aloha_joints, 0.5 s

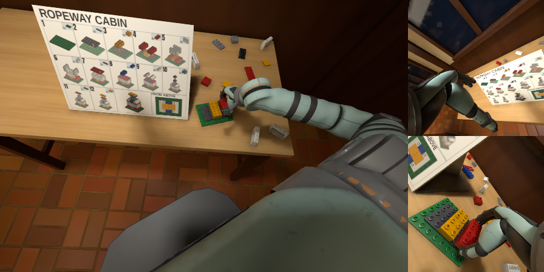R joints 6 64 -18 127 46 -80 85, 417 -343 743, -1 1 -100, 97 -22 -1, 58, tips 13 4 104, 17 75 105, 4 75 105. L joints 149 49 -94 100 130 -94 109, 468 3 1179, 0 0 -100, -100 0 0, 81, tips 13 10 103, 18 -89 104, 3 -90 105. Torso joints 185. Base. Head -30 55. Camera 154 -38 1280, 32 -29 -90, -49 -87 10
[2.596, 0.856, -1.646, 1.749, 2.267, -1.642, 1.900, 1.00, 0.013, 0.010, 0.103, 0.018, -0.089, 0.104, 0.003, -0.090, 0.105, 0.098, 1.123, -0.316, 2.209, 0.804, -1.390, 1.478, 0.72, 0.013, 0.004, 0.104, 0.017, 0.075, 0.105, 0.004, 0.075, 0.105, 0.185, 0.000, 0.000, 0.000, -0.524, 0.960]

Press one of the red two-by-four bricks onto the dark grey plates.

[2.596, 0.856, -1.646, 1.749, 2.268, -1.642, 1.900, 1.00, 0.013, 0.010, 0.103, 0.018, -0.089, 0.104, 0.003, -0.090, 0.105, 0.105, 1.095, -0.332, 2.205, 0.773, -1.393, 1.484, 0.54, 0.014, 0.021, 0.103, 0.018, 0.064, 0.105, 0.004, 0.068, 0.104, 0.185, 0.000, 0.000, -0.001, -0.522, 0.959]
